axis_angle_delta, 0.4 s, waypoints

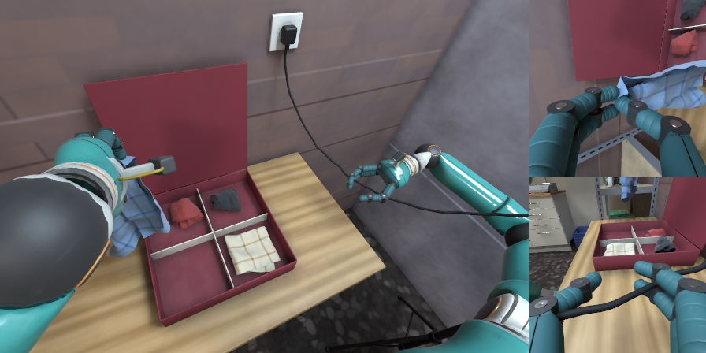R 470 -294 906, 13 96 -26, 99 -13 0, 36, tips 0 -27 146, 12 26 147, -12 26 147. L 569 225 1168, 82 -14 -55, -54 9 -84, 0, tips 0 6 143, 12 -6 145, -12 -6 145. Base. Camera 252 191 1447, 53 -39 -75, -51 -85 8

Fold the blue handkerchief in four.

right position: 0.0 0.0 0.0; thumb: 0.0 -0.1 0.0; index: 0.0 0.0 0.0; middle: 0.0 -0.1 0.0
left position: -2.2 -5.6 0.4; rotation: -0.02 -0.22 -0.98 4.4; gripper: 0.0; thumb: 0.0 -0.5 -0.2; index: 0.0 0.5 -0.2; middle: 0.0 0.4 -0.2
base: 0.0 0.0 0.0
